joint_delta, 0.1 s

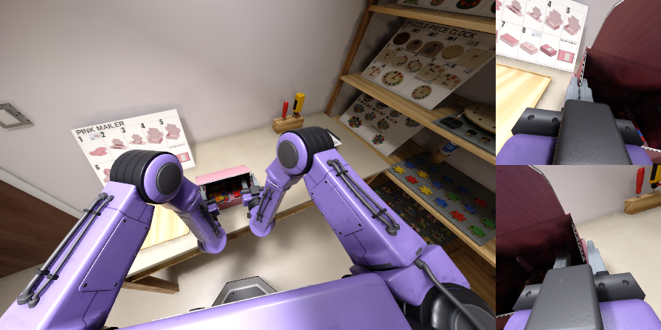R joints 107 -14 16 111 -24 114 -44, 537 -84 109, 99 8 -6, 8 -99 -7, 34. L joints 108 -22 18 112 -3 120 -42, 508 117 107, 98 21 -6, 21 -97 8, 6. Torso joints 781. Base. Camera 126 -13 693, 63 -11 -77, -17 -99 0

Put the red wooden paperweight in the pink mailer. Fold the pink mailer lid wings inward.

R501517506512480511484499 L504501503504501499499498 T498 B500500500
